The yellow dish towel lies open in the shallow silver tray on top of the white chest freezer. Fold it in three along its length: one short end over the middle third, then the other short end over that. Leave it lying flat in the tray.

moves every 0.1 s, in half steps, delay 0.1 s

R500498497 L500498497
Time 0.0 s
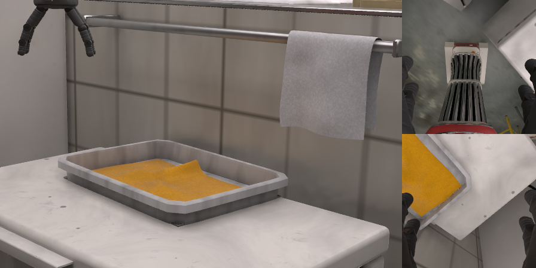C513 R423538619500600500400500496126t518426647i518574647m482574647r482426647e437468539 L314534627500600500600500503126t518574647i518426647m482426647r482574647e240487594

R512502505502508504500t500504500i500496500m500496500r500504500
R530510514505520509500t500507500i500493500m500493500r500507500
R543516520506526515500t500510500i500490500m500490500r500510500
R547518521507528516500t500510500i500490500m500490500r500510500
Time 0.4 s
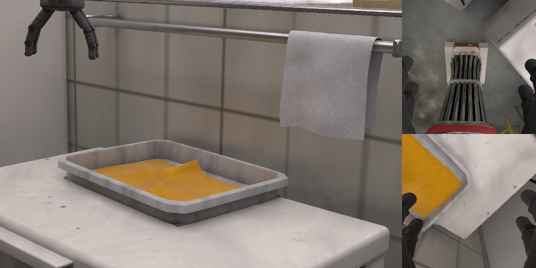C513 R428540622494600503400494508117t518433647i518566647m482566647r482434647e440471539 L314534627500600500600500503126t518574647i518426647m482426647r482574647e240487595

R546516520507530516500t500509500i500490500m500490500r500510500
R543514520508530515500t500507500i500490500m500490500r500510500
R544516522508528515500t500505500i500489500m500489500r500511500
R544518522506528515500t500505500i500489500m500489500r500511500
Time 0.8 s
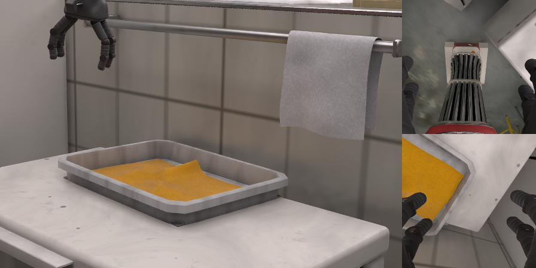C513 R437544627484598510406481528094t518444647i518554647m482554647r482446647e445478539 L314534627500600500600500503126t518574647i518426647m482426647r482574647e240487595

R544518522506530515500t500506500i500489500m500489500r500511500
R543516520508530515500t500507500i500489500m500489500r500511500 L500496500
R544516519508528515500t500508500i500489500m500489500r500511500
R544516519508528515500t500508500i500489500m500489500r500511500
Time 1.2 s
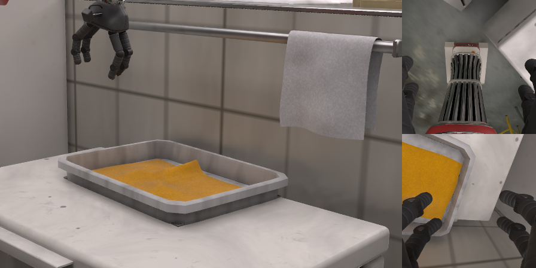C513 R446548632476595519417469546073t518452647i518541647m482541647r482459647e448484540 L314534627500600500600500503126t518574647i518426647m482426647r482574647e240487594

R544516522508530515500t500509500i500494500m500494500r500505500
R543516523507530516500t500509500i500495500m500495500r500505500
R543516520506528515500t500509500i500496500m500496500r500504500
R543516520508528515500t500505500
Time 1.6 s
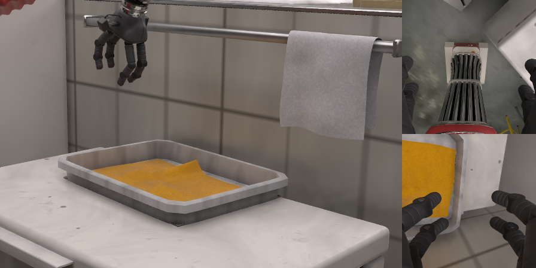C513 R455552637470591529433458561055t518463647i518533647m482533647r482466647e451490541 L314534627500600500600500503126t518574647i518426647m482426647r482574647e240487594

R532512514507522511500t500505500
Rt500503499i500496499m500496499r500504499 L500498497
Rt500507499i500490498m500490498r500510498
R498496499t500501500i500499500m500499500r500501500
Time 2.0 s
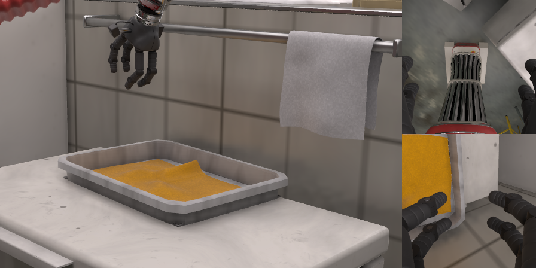C513 R459554639469588535441453566044t518468646i518528646m482528646r482471646e452493541 L314534627500600500600500503126t518574647i518426647m482426647r482574647e240487594

Rt500501500i500503500m500503500r500498500
R501502498 L501502498
R498512499i500503500m500503500r500497500e497508503 L500512500e498528509
R498528499e493518505 L498526499e498552514
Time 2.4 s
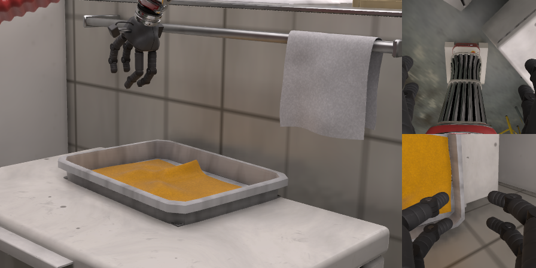C513 R459555639469588535441453566045t518469646i518531646m482531646r482470646e452493542 L314535627500600500600500503126t518574647i518426647m482426647r482574647e240489595

R499540502e493530505 L500542500e499566517
R500550500e495534506 L500550500e499570517
R500552500500500500500e495536506 L500554500e497568516
R500550497e498538506 L500550497e497564516
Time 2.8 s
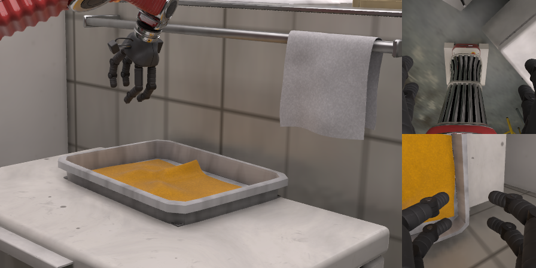C513 R459566640469588535441453566045t518469646i518531646m482531646r482469646e451500543 L314546627500600500600500503126t518574647i518426647m482426647r482574647e239503599

R500544497e499536504 L500544497e498558514
R501536498e497532503 L501536498e498550512
R500536497e496534505 L498536499e499550510
R498538499e496536505 L498540499e500554513
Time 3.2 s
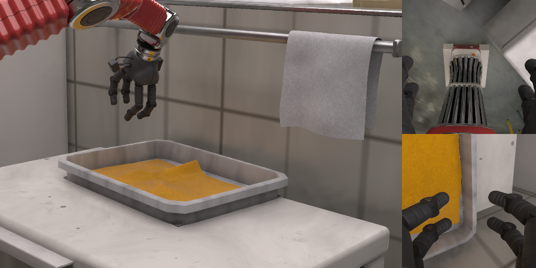C513 R459575640469588535441453566045t518469646i518531646m482531646r482469646e450507543 L314555627500600500600500503126t518574647i518426647m482426647r482574647e239514601

R501544498e496540505 L498544499e498558514
R500540500e497538503 L501542498e500556513
R500540497e497536503 L500540497e501556514
R500536497e495532503 L500536497e501556514
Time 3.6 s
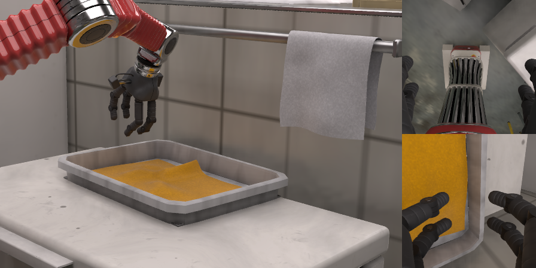C513 R459585640469588535441453566045t518469646i518531646m482531646r482469646e450515544 L314564627500600500600500503126t518574647i518426647m482426647r482574647e238526604

R500530497e493530502 L500528497e501552514
R500514497e493518502 L501514496e502536510
R500500497e494502500 Le503518505
hold
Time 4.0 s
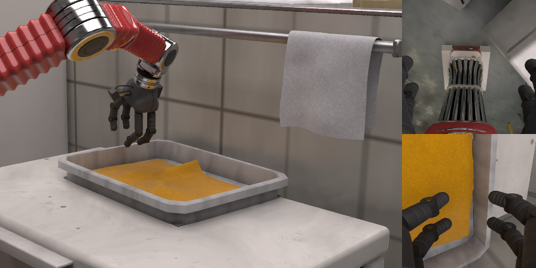C513 R459589640469588535441453566045t518469646i518531646m482531646r482469646e448519544 L314568627500600500600500503126t518574647i518426647m482426647r482574647e239534606

hold
hold
hold
R504524501
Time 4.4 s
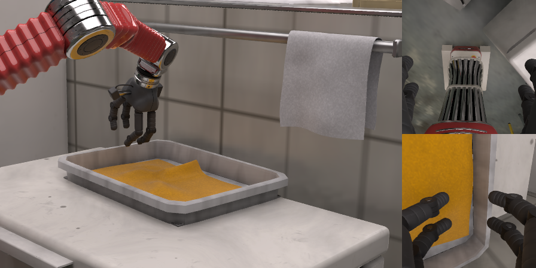C513 R459589640469588535441453566045t518469646i518531646m482531646r482469646e448518544 L314569627500600500600500503126t518574647i518426647m482426647r482574647e239534606

R509552505
R510570506502500501500
R510562506
R506542502
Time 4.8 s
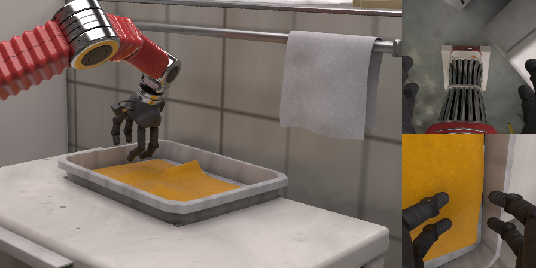C513 R461601641468588535441453566045t518469646i518531646m482531646r482469646e451525547 L314569627500600500600500503126t518574647i518426647m482426647r482574647e239534606

R503526500
R500516497
R500510497
hold
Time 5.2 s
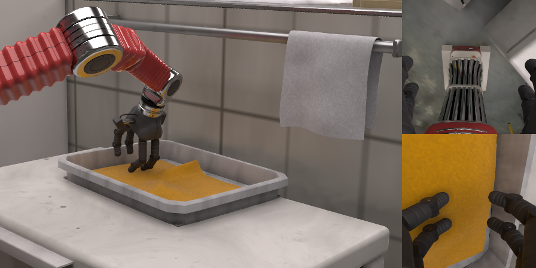C513 R461606641468588535441453565045t518469646i518531646m482531646r482469646e452527548 L314569627500600500600500503126t518574647i518426647m482426647r482574647e239534606

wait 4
R500496497
R500494497
hold
hold
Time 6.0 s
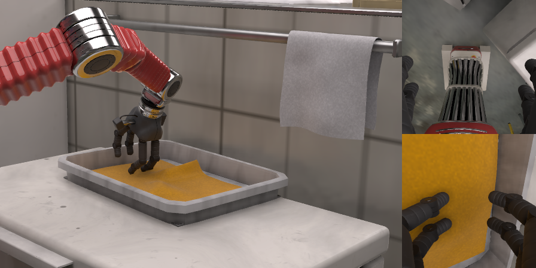C513 R461606641468588535441453565045t518470646i518531646m482531646r482469646e452527548 L314569627500600500600500503126t518574647i518426647m482426647r482574647e239534606

hold
R500502497
R500504497
R501504498
hold
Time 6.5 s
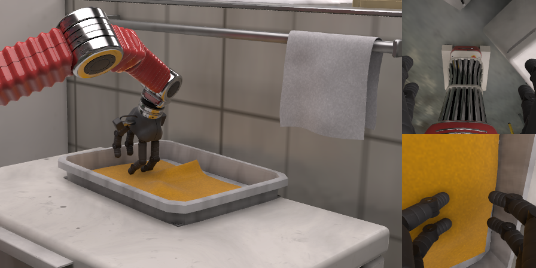C513 R462606641468588535441453565045t518470646i518531646m482531646r482469646e452527548 L314569627500600500600500503126t518574647i518426647m482426647r482574647e239534606

Rt500498500
R498500499t500498501
hold
Rt500497501
R500504500t500497501
R500508500
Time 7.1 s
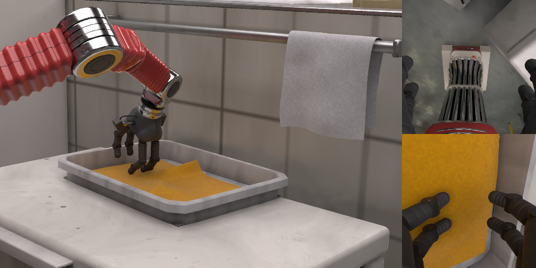C513 R461606641468588535441453565045t519470646i518531646m482531646r482469646e452527548 L314569627500600500600500503126t518574647i518426647m482426647r482574647e239534606

hold
R500508497t500496501
Rt500495501
hold
R497506500t500494501
R491504508t500493502r500499501
R483502517
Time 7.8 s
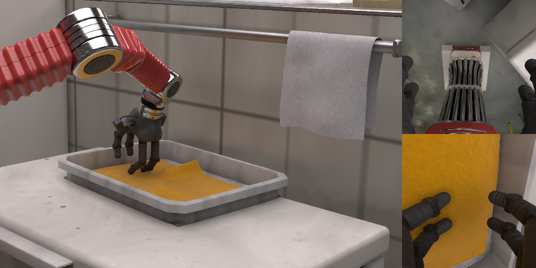C513 R461607641469588535441453566044t519471646i518531646m482531646r482470646e451527549 L314569627500600500600500503126t518574647i518426647m482426647r482574647e239534606

R479502522r500499501
R480504520
R487504513
Rr500501499
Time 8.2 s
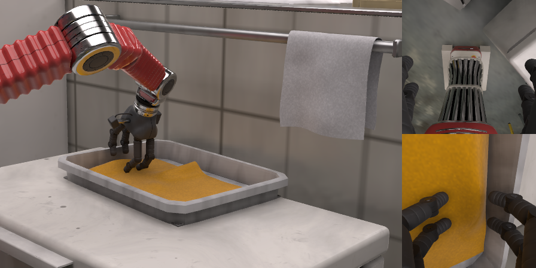C513 R458606645469588535441453566046t519469647i518531646m482531646r482468647e450526552 L314569627500600500600500503126t518574647i518426647m482426647r482574647e239534606

hold
hold
R499506502t500503500i500497500m500497500r500504500
R497508503t500505499i500495500m500495500r500505500
R496508505t500506499
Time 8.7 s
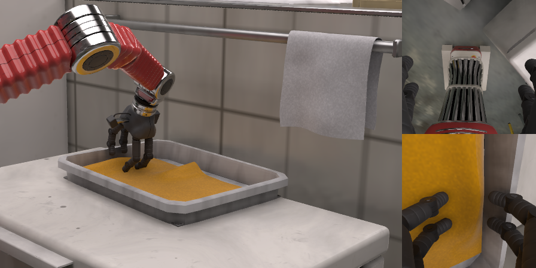C513 R457606646469588535441453566043t519471647i518530646m482530646r482471646e450527552 L314569627500600500600500503126t518574647i518426647m482426647r482574647e239534606

R495504503t500504500i500495500m500496500r500505500
R495504503t500503501i500496500m500496500r500504500
R495504503t500503501i500496500m500496500r500504500
R495504503t500503500i500496500m500496500r500504500
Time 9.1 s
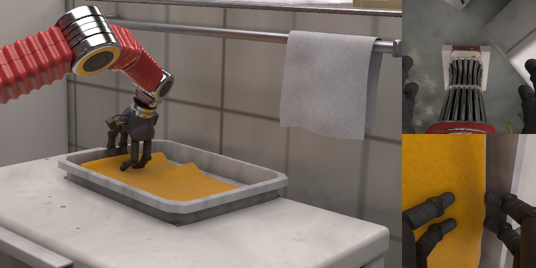C513 R456607647468588535441453566030t519478646i518524646m482525646r482477646e450527553 L314569627500600500600500503126t518574647i518426647m482426647r482574647e239534606

R495502503t500503500i500496500m500496500r500504500
R495502503t500503500i500496500m500496500r500504500
R496502505t500503501i500496500m500496500r500504500
R495504503t500503501i500496501m500496501r500504501
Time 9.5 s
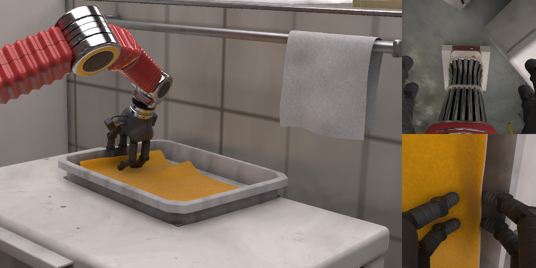C513 R456608647468588535441453566021t519483646i518520646m482520646r482482646e450527554 L314569627500600500600500503126t518574647i518426647m482426647r482574647e239534606

R495504503t500503501i500496501m500496501r500503501
R495502503t500503500i500495500m500495500r500504500
R497502503t500504501i500494500m500494500r500504501
R497502503i500494500m500494500r500504501
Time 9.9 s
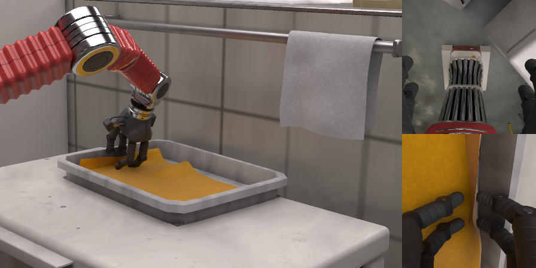C513 R455609648468588535441453565010t519488646i518514647m482514647r482487646e450527555 L314569627500600500600500503126t518574647i518426647m482426647r482574647e239534606

Rt500503501i500495500m500495500r500504501
Rt500504500i500494500m500494500r500505500
Rt500505500i500494500m500494500r500506500
Rt500505500i500493499m500493499r500506499
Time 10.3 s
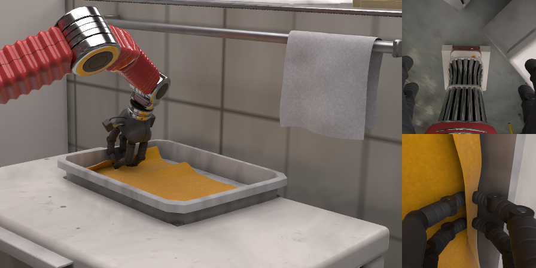C513 R455609649468588535441453565002t519492647i518510648m482510648r482491647e449527555 L314569627500600500600500503126t518574647i518426647m482426647r482574647e239534606

R503500497502500501500t500507499i500497499m500497499r500508499
R505496494509500508500t500507496i500489495m500489495r500511495
R509492489520500517500t500516492i500475488m500476488r500524488
R512488486525500523500t500524486i500464479m500464479r500534478
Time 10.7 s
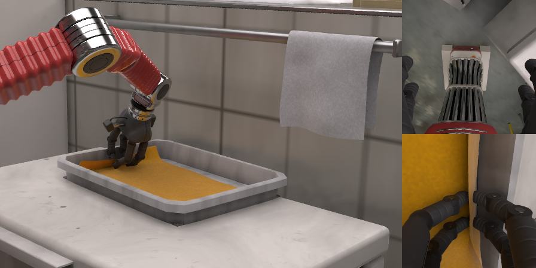C513 R455608648465585539443448563000t519493648i518510648m482510648r482493648e453531550 L314569627500600500600500503126t518574647i518426647m482426647r482574647e239534606

R512486486528500526500t500526484i500462476m500461475r500536475
R510486488528500526500
R510486485529500524500m500462476
R513488482529500524500
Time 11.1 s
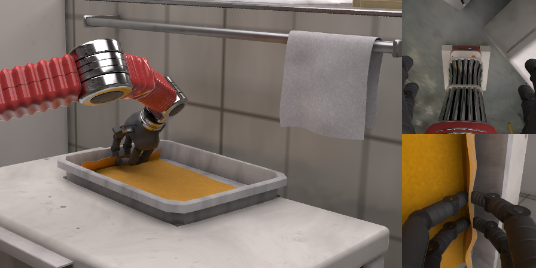C513 R457606646451568555455427551000t519494647i518508647m482510648r482493648e459545538 L314569627500600500600500503126t518574647i518426647m482426647r482574647e239534606

R515488479525500523500
R521484475516500516500
R524482471511500509500
R528482466
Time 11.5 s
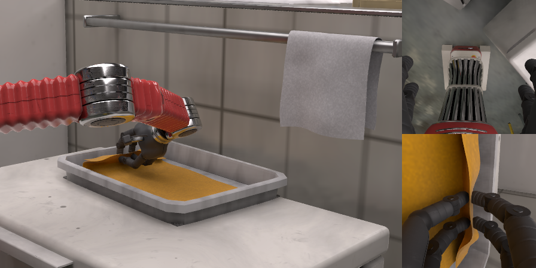C513 R461602642443551564466414538000t519494647i518508647m482510648r482494648e460547533 L314569627500600500600500503126t518574647i518426647m482426647r482574647e239534606

R531484463
R534486463
R533492460
R533496460495498496500
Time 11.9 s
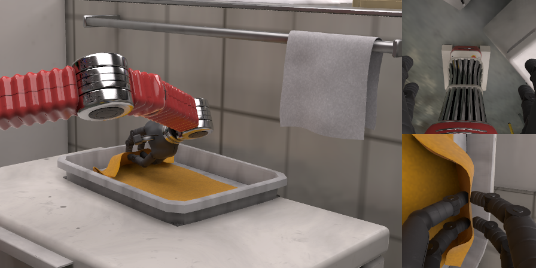C513 R467600635442550565467413537000t519494647i518508647m482510648r482494648e459543530 L314569627500600500600500503126t518574647i518426647m482426647r482574647e239534606

R533500460491498492500
R532504465485500487500
R530510465480500483500
R527514468478500479500
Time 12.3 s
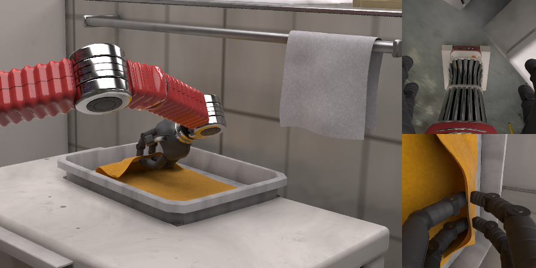C513 R474601627446558560461419543000t519494647i518508647m482510648r482494648e458539530 L314569627500600500600500503126t518574647i518426647m482426647r482574647e239534606

R523516472475500477500
R519512477477500478500
R517510480477500481500
R515506482482500485500
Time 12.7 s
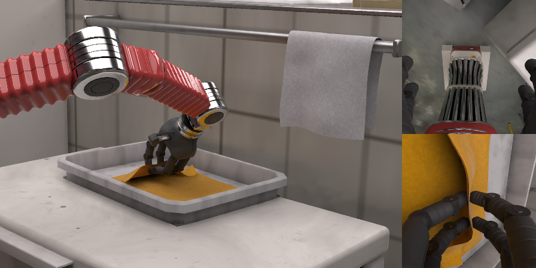C513 R479605621456575549450434556000t519494647i518508647m482510648r482494648e456532532 L314569627500600500600500503126t518574647i518426647m482426647r482574647e239534606

R512502486488500490500
R506498492494500495500
hold
R500498497
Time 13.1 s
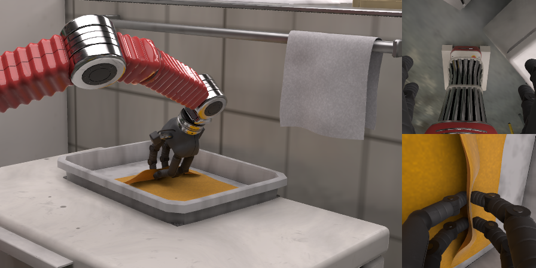C513 R482606619461582543446442561000t519494647i518508647m482510648r482494648e455530534 L314569627500600500600500503126t518574647i518426647m482426647r482574647e239534606

hold
hold
hold
hold
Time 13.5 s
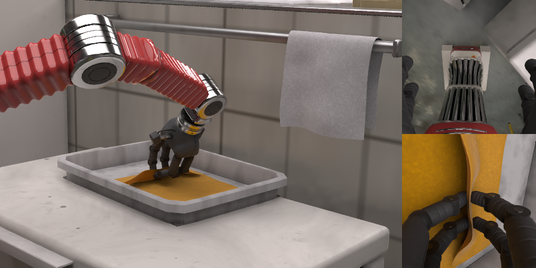C513 R482606618461582543446442561000t519494647i518508647m482510648r482494648e455530534 L314569627500600500600500503126t518574647i518426647m482426647r482574647e239534606

hold
Rt500525485
Rt500519488i500471482m500469481r500529481
Rt500499497i500494494m500492494r500505494
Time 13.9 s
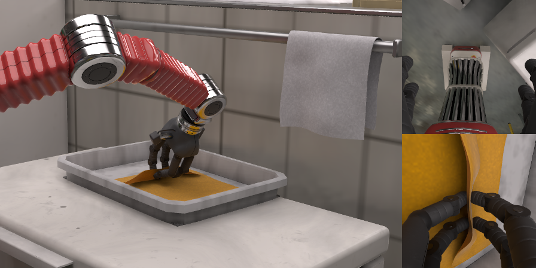C513 R482606619461582543446442561000t519494647i518508647m482510648r482493648e455530534 L314569627500600500600500503126t518574647i518426647m482426647r482574647e239534606

Rt500481500i500517499m500515499r500482499
Rt500478500i500523499m500522499r500476499
Rt500477500i500525501m500525500r500474500
Rt500490500i500513501m500514500r500486500
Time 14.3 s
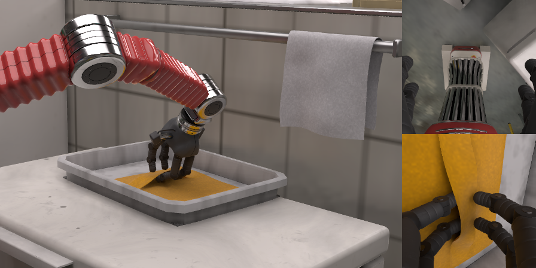C513 R482606619461582543446442561032t519475647i518523646m482523646r482477646e455530534 L314569627500600500600500503126t518574647i518426647m482426647r482574647e239534606

Rt500495500m500505500r500496500
Rt500497501r500499501
R501498498t500496501m500499500r500499501
R503496497
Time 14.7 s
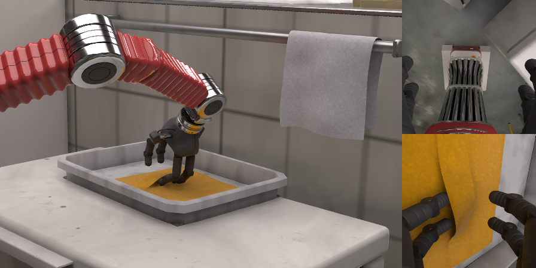C513 R481606619461581543446442561045t519471646i518532647m482532646r482470646e455530534 L314569627500600500600500503126t518574647i518426647m482426647r482574647e239534606

R505494494495500496500
R506492490491500489500t500496501
R509488486484500484500
R512484486478500479500t500501500
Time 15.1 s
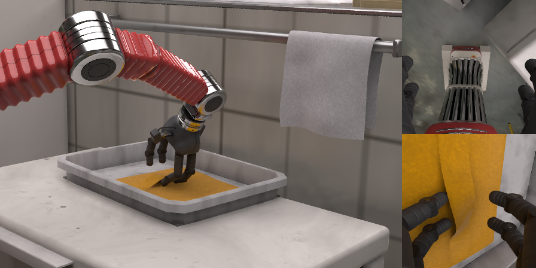C513 R483605617465585539443448563049t519467647i518532647m482531646r482469647e453525535 L314569627500600500600500503126t518574647i518426647m482426647r482574647e239534606

R512482486472500477500
R510482488471500476500
R506482490472500474500t500501500
R502484494472500474500t500501500
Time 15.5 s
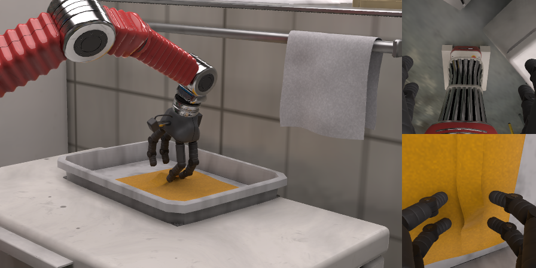C513 R486602614481596521436471571047t519468647i518531647m482531646r482469647e446515544 L314569627500600500600500503126t518574647i518426647m482426647r482574647e239534606

R497486500472500474500
R492488509472500474500
R487490513471500476500e456478562
R486494514472500477500e462488557
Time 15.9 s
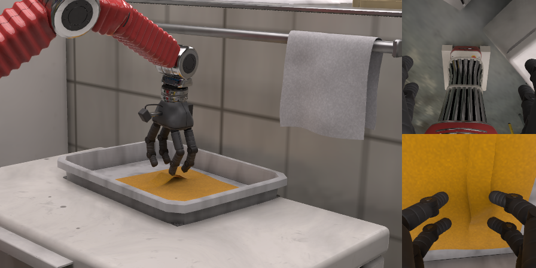C513 R485600614499600501433499574047t519469647i518531647m482531646r482469647e437508557 L314569627500600500600500503126t518574647i518426647m482426647r482574647e239534606

R486496514477500478500e471496547
R486498514480500480500e478500539
R486498514483500483500e483504536
R488498514483500486500e484506531
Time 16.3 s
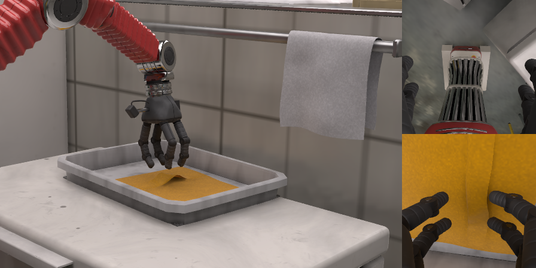C513 R483600617514598484435521573047t519469647i518532647m482531646r482469647e432508565 L314569627500600500600500503126t518574647i518426647m482426647r482574647e239534606

R491498508488500490500e491508524
R495498503e497504510
Re499500502
hold
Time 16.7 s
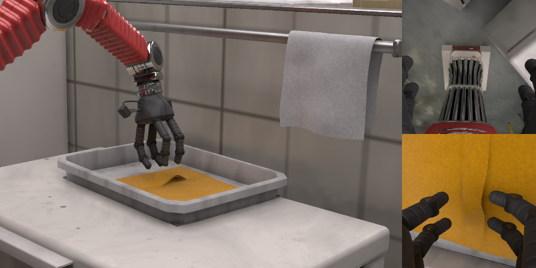C513 R481600619520595477436530571047t519469647i518531647m482531646r482469647e431509568 L314569627500600500600500503126t518574647i518426647m482426647r482574647e239534606

R500498497500500500500
R501508490e509502489
R498522477e522506477
R498530477e525512477
